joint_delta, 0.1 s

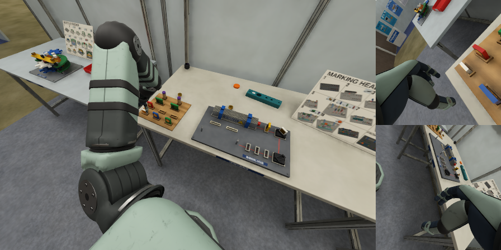R joints 149 36 -66 97 -69 -42 -80, 323 -484 183, 0 0 -100, 57 82 0, 51, tips 12 8 104, 20 71 105, 5 71 105, -8 34 56. L joints 138 30 -25 100 37 -11 55, 357 590 118, 1 -1 -100, 28 -96 2, 35, tips 12 -7 105, 12 -72 106, 5 -36 62, -8 -34 55. Torso joints 777. Base. Head 40 52. Camera 112 48 653, 47 40 -78, 64 -76 0

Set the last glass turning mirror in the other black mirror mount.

R500500500500500500500501t500499500i500500500m500500500r500500500 L492503501488497497494499t500500500i500499500m500500499r500500500 B500500500
